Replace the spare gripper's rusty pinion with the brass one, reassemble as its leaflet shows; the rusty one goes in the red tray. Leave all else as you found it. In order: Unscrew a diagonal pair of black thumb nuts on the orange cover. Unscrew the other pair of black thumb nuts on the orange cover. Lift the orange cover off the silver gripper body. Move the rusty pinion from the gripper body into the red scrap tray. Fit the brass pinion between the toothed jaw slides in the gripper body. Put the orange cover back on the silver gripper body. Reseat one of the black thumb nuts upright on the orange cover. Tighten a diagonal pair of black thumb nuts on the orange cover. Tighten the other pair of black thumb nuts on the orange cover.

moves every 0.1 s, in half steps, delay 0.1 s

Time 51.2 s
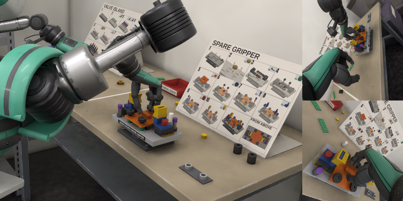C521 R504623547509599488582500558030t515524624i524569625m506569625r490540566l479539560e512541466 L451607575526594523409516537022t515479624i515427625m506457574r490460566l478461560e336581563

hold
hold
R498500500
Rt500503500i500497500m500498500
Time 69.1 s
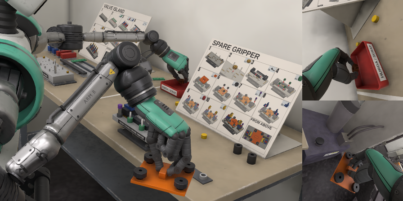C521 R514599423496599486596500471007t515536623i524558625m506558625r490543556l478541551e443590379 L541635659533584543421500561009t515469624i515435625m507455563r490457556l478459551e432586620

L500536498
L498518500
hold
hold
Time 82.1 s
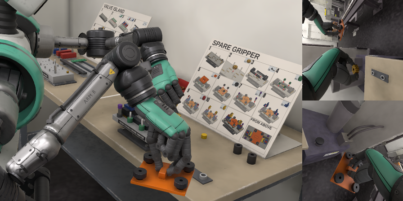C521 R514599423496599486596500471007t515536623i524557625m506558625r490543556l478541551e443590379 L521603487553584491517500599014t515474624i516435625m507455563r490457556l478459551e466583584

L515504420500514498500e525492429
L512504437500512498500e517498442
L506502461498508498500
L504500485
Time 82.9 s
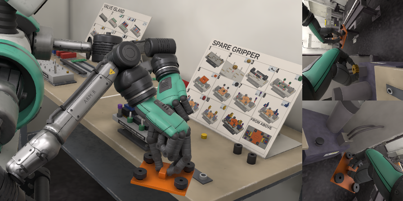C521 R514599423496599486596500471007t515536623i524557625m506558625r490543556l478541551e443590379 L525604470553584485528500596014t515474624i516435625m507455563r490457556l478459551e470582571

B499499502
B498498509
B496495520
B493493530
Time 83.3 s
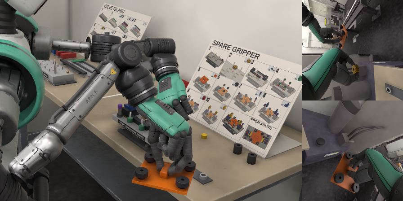C521 R515599426496599486597500474007t515536623i524557625m506558625r490543556l478541551e446590379 L525604473553584486525500597014t515474624i516435625m507455563r490457556l478459551e467582572

B491490540
B489488549
B488485558
B486484565
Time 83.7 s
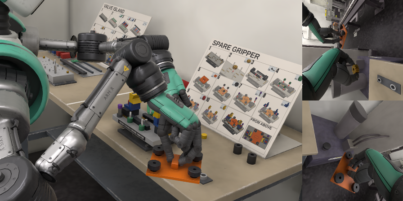C521 R521599437498599486599500488007t515536623i524557625m506558625r490543556l478541551e459590380 L524604485554584494511500599014t515474624i516435625m507455563r490457556l478459551e453582575

L500498500 B485482571
B484481576
B484480579
B483479581
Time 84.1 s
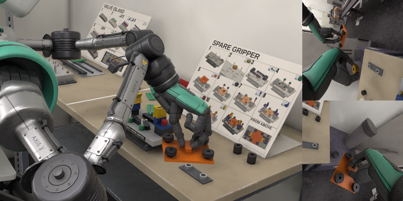C521 R528599456501599486599500510007t515535623i524557625m506558625r490543556l478541551e479590387 L520604503554584506489500599014t515474624i516435625m507455563r490457556l478459551e431582576

B483479581
B483480580
B484480577
B484481574
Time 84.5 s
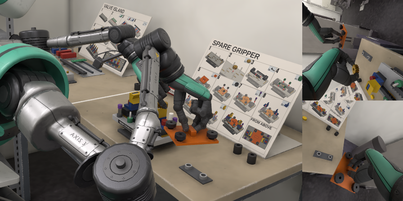C521 R530599477505599486594500533007t515535623i524557625m506558625r490543556l478541551e499590399 L511604521551584519466500594014t515474624i516435625m507455563r490457556l478459551e408582570

B486483568
B487485561
B488486554
B490489546
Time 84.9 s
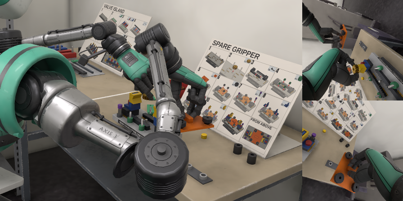C521 R528599493507599487586500550007t515535623i524557625m506558625r490543556l478541551e512590411 L501604533547584528449500586014t515474624i516435625m507455563r490457556l478459551e390582563

B493491536
B495494525
B496496514
hold
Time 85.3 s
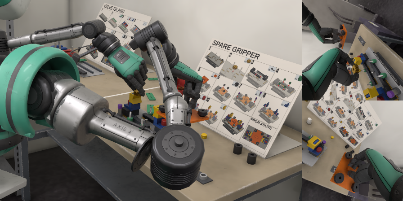C521 R526599500508599488582500557007t515535623i524557625m506558625r490543556l478541551e517590417 L497604538544584532442500581014t515474624i516435625m507455563r490457556l478459551e383582558

hold
hold
hold
L507520507
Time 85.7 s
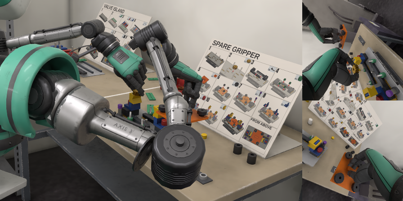C521 R526599500508599488582500557007t515535623i524557625m506558625r490543556l478541551e517590417 L496604538544584532442500581014t515474624i516435625m507455563r490457556l478459551e383582558

L516542513
L519552517
L519550515
L519550515
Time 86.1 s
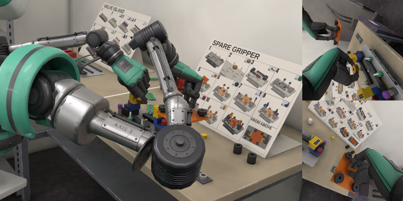C521 R526599500508599488582500557007t515535623i524557625m506558625r490543556l478541551e517590417 L500614541544584532442500581014t515474624i516435625m507455563r490457556l478459551e386587556

L517550515
L514542512
L510532509
L505516505
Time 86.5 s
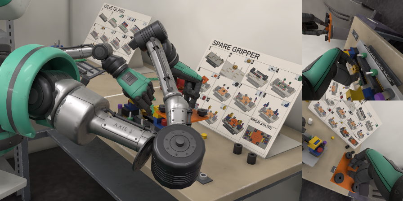C521 R526599500508599488582500557007t515535623i524557625m506558625r490543556l478541551e517590417 L503623544544584532442500581014t515474624i516435625m507455563r490457556l478459551e387591555

hold
hold
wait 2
L500500500
L500504500
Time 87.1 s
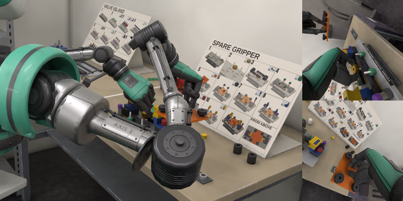C521 R526599500508599488582500557007t515535623i524557625m506558625r490543556l478541551e517590417 L504624544545584532442500581014t515474624i516435625m507455563r490457556l478459551e388592554

L500506498500498500500
L500506498
L498506500t503484496
L498508500
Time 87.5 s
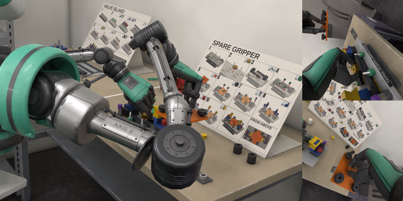C521 R526599500508599488582500557007t515535623i524557625m506558625r490543556l478541551e517590417 L504626544544584532441500581014t515474624i516435625m507455563r490457556l478459551e388593554

L500506500
L500506500
L500506500
L498508500
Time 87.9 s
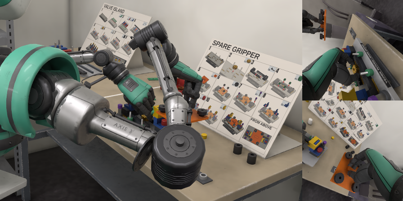C521 R526599500508599488582500557007t515535623i524557625m506558625r490543556l478541551e517590417 L504627544544584532441500581014t517474624i516435625m507455563r490457556l478459551e388594554

L498508498
L498508498
L500508498500502500500t500483496i502516495
L500508500
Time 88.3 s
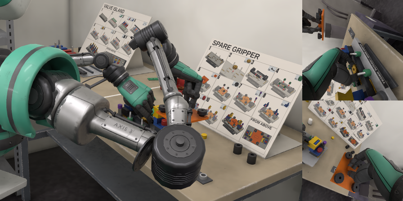C521 R526599500508599488582500557007t515535623i524557625m506558625r490543556l478541551e517590417 L504629544544584532441500581014t517474624i516435625m507455563r490457556l478459551e388595553

L498504500500502500500
L498500500500502500500
hold
hold
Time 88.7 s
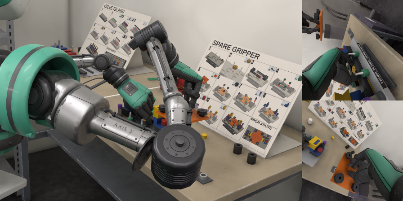C521 R526599500508599488582500557007t515535623i524557625m506558625r490543556l478541551e517590417 L504630544545584531443500582014t516474624i515435625m507455563r490457556l478459551e388595553

Lt501488497i502512497
Lt500496499i500504499
Lt500501500i500499500
Lt500501500i500499500
Lt500502500i500499500
Lt500502500i500498500
Lt500504500i500496500
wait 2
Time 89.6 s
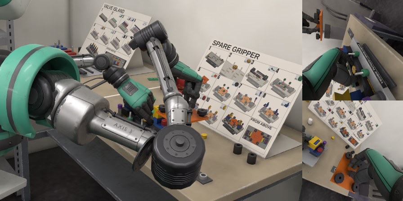C521 R526599500508599488582500557007t515535623i524557625m506558625r490543556l478541551e517590417 L504630544545584531443500582021t515479624i515430626m507455563r490457556l478459551e388595553

hold
Lt500499500i500499500m500501503r500501502l500501501
Lm500501506r500503503l500501504
Li500499500r500501505l500501503
Li500499500m499500506r500501503l501501505
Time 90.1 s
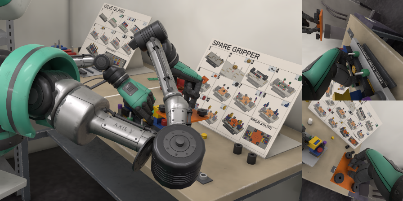C521 R526599500508599488582500557007t515535623i524557625m506558625r490543556l478541551e517590417 L504630544545584531443500582022t515479624i515428626m507457567r490459558l478460554e388595553

Lm499500505r500500502l501501504
L498496498r500500502l501501503
L493478495500498500500m500500502r500500502e493484509
L485456492500496500500r500500502l500500501e488474514
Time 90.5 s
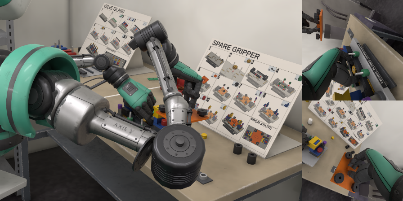C521 R526599500508599488582500557007t515535623i524557625m506558625r490543556l478541551e517591417 L504630544544584531442500582022t515479624i515427626m506457573r490459562l479461558e387594554

L475434486m500500501r500500502l500500501e483468517
R496498503 L468420481r500500502l500500501e479466520
R490500516 L461420482498496500500r500500502e475466520
R485500533 L456430493494492501500e469472521
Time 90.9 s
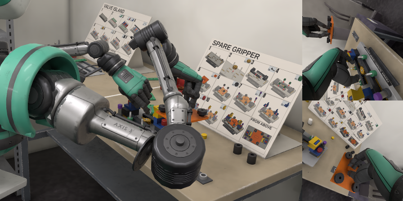C521 R526599500508599488582500557007t515535623i524557625m506558625r490543556l478541551e517590417 L499617541544584532441500581022t515479624i515427626m506457573r490459564l479461559e384588557

R478500550 L450454518488482502500
R470504562500498500500 L444484540484474503500m500499501
R465502571 L441496550482470503500r500501501
R462504575 L441498550480470503500
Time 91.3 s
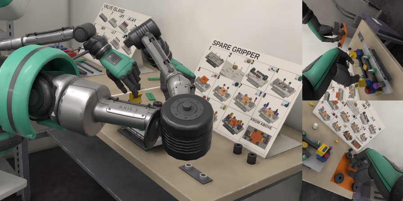C521 R521601512508599487582501557007t515535623i524557625m506558625r490543556l478541551e521565424 L487608546539587531429506571022t515479624i515427626m506457574r490459565l479461559e371586563

R462506577 L441498550480470503500
R462506577502498500500e485408584 L441498550482470503500
R462506579e482432590 L441500550482470503500
R462506577 L441498550482470503500
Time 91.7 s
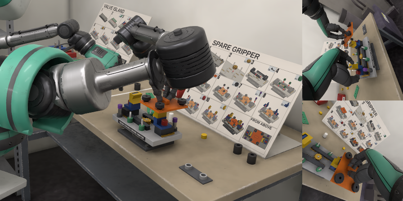C521 R514602526508599487582501557007t515535623i524557625m506558625r490543556l478541551e519546436 L476608555531591527417513554022t515479624i515427626m506456574r490460566l479461559e361587564

R463506573 L441500550482470503500
R466504566 L441496550482470503500e441496502
R473504555502498500500 L441498548482470503500e443494499
R478502540 L443498548482472503500e447496497
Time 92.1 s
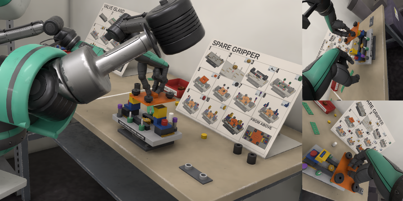C521 R507604541509599487582500557007t515535623i524557625m506558625r490543556l478541551e513536455 L463608566524595521407517532022t515479624i515427626m506456574r490460566l479461559e349588565

R489498520 L452498538484476503500
L464498530488480502500
R500498500 L481498517
Rt509544472i494471483
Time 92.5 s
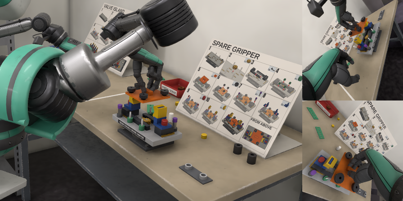C521 R504605547509599488581500558007t515535623i524557625m506558625r490543556l478541551e511535461 L452607575520597514402518511022t515479624i515427626m506456574r490460566l479461559e338587564

hold
hold
R500502500500502498500
R500508502499502496500
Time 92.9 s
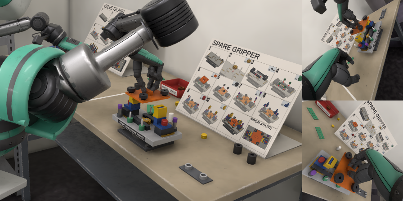C521 R504605547509599488581500558007t515535623i524557625m506558625r490543556l478541551e511535461 L452607575519597514402518511022t515479624i515427626m506456574r490460566l479461559e339587564

R498514502
R498518500
R500522500e511518506
R500528500e517530507
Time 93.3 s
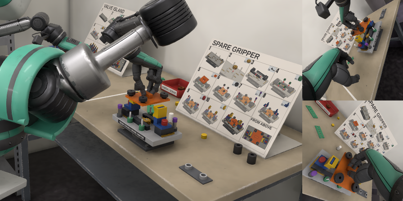C521 R504609547510599488582499557007t515535623i524557625m506558624r490543556l478541551e512536463 L452607575519597514402518511022t515479624i515427626m506456574r490460566l479461559e339587564

R500530498e513526508
R500530498
R500522500
R498516500
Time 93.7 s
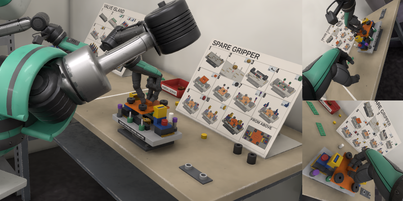C521 R504615547510599488582499557007t515535623i524557625m506558624r490543556l478541551e513540465 L452607575519597514402518511022t515479624i515427626m506456574r490460566l479461559e339587564

R498508498
hold
hold
R500496500
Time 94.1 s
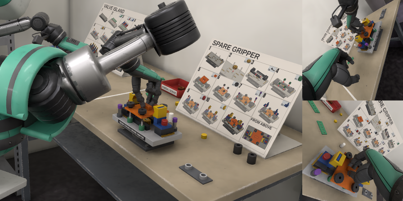C521 R504617547510599488582499557007t515535623i524557625m506558624r490543556l478541551e514540465 L452607575519597514402518511022t515479624i515427626m506456574r490460566l479461559e339587564

hold
hold
hold
R500496500
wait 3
R498500500
R498506500
R498510498
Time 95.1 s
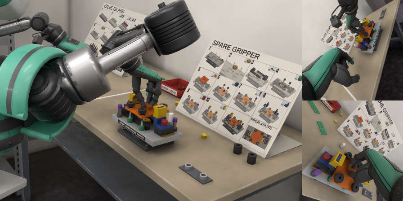C521 R504618548510599488582499557007t515535623i524557625m506558624r490543556l478541551e513540466 L452607575519597514402518511022t515479624i515427626m506456574r490460566l479461559e339587564

R500510498
R500508500
R500510500500500498500
R498510498
